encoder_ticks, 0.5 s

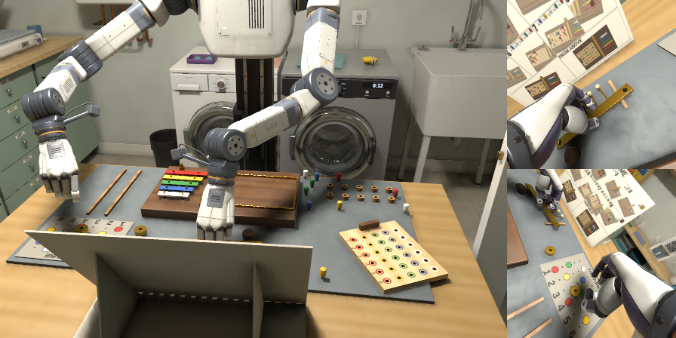R joints 41 49 -43 76 74 -54 -23, 629 -338 961, -1 0 -100, 84 54 0, 14, tips 18 27 107, 17 67 108, 7 43 74, -10 41 66, -21 39 59. L joints 50 0 -55 50 24 -62 43, 666 -18 887, -17 -9 -98, -99 3 16, 0, tips 17 -34 126, 21 -64 125, 6 -34 78, -13 -58 118, -18 -33 68. Torso joints 839. Base. Camera 1418 181 1490, -87 -11 -48, -12 99 -2
2520,2603,1561,2910,2886,1431,1785,14,18,27,107,17,67,108,7,43,74,-10,41,66,-21,39,59,2622,2043,1427,2614,2324,1343,2542,0,17,-34,126,21,-64,125,6,-34,78,-13,-58,118,-18,-33,68,839,0,0,2048

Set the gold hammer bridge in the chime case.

2519,2604,1562,2912,2886,1431,1786,14,18,26,107,17,67,108,7,43,74,-10,41,65,-21,39,59,2627,2089,1440,2751,2359,1267,2499,0,16,-57,118,21,-52,122,6,-34,78,-12,-52,116,-18,-33,68,839,0,0,2048
